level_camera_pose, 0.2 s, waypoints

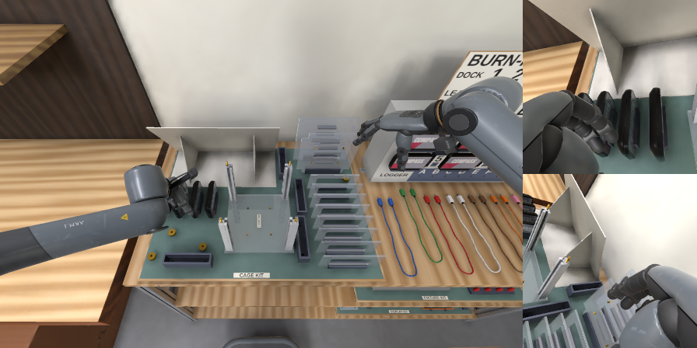R 291 430 410, 0 100 1, -64 -1 77, 96, tips 17 -13 122, 29 106 123, 6 107 125, -18 107 121. L -218 602 366, 29 95 -9, 51 -23 -83, 50, tips 17 -13 123, 27 -79 125, 6 -80 125, -16 -80 121. Base. Head -1 52. Camera 775, 0 78 62, 100 0 0
R573607352500600501436499577096t500500500i500500500m500500500r500500500 L446650341529595491551477417050t500500500i500500500m500500500r500500500 B500500500 E500500

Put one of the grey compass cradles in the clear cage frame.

L444659331518598492532486406049i500501500 E502499
